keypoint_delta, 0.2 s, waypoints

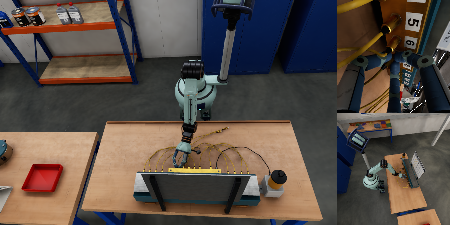R -59 1247 587, -32 44 -84, -55 -81 -21, 7, tips 0 -12 146, 8 4 144, -10 8 146. Base. Camera 1310, -8 78 62, 100 10 0

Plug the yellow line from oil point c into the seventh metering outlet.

R500501500506508501494490497t500495501i507504502m496500501
